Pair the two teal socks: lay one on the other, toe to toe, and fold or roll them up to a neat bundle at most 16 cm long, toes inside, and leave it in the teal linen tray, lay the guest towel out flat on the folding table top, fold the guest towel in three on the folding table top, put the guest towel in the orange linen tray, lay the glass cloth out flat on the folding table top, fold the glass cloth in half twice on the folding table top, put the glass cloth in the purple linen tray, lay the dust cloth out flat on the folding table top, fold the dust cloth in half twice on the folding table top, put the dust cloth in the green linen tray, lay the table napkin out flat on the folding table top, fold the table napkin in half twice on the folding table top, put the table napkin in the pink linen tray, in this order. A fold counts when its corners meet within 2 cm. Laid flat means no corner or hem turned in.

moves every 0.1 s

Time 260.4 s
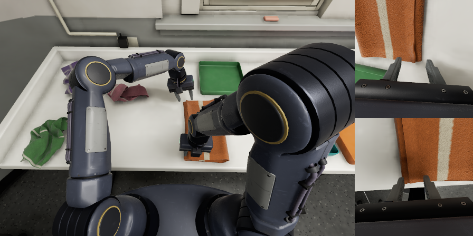C556 R513664316493600500600507496041e530536280 L509660385524597499403524504052e445577331 E500556

R498499499500499497500 L501501499500499501500
R495500499500499494509 L503504498500499502500
R493500499500499490500 L504507498500499504500
R493501498500499488500 L504508499500499505500
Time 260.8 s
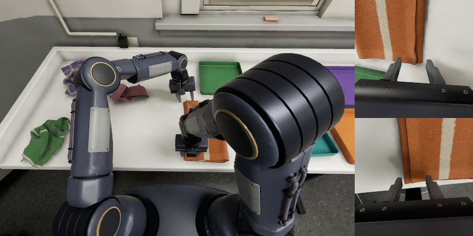C556 R511664315503600500600497497050e523538277 L510663385520598499402520502052e447578332 E500556

R495502498500498489500 L503509499500498504500
R498505498500499491500 L501511499
R499510499499499494500 L500512499501499501500
R499513499500499496506 L500513499501500501500
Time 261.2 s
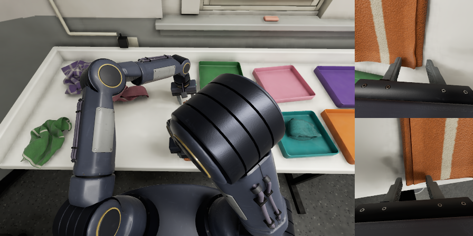C556 R510667315515599500599485499050e512542275 L511667385517598500402517501052e450580333 E500556

R500513499500500497500 L501511499
R501510499 L501507499
L500502499500500500500
R500501499500500500497
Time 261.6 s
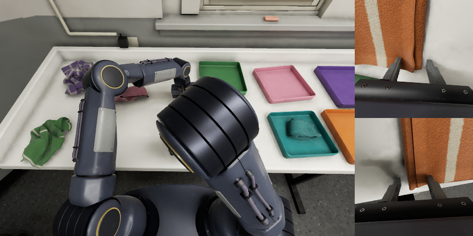C556 R510670315517598500598483499056e508545277 L511670385517599500401517501052e451581333 E500556

hold
hold
R500500499500500500507
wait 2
L500500499
R501501499 L500501499
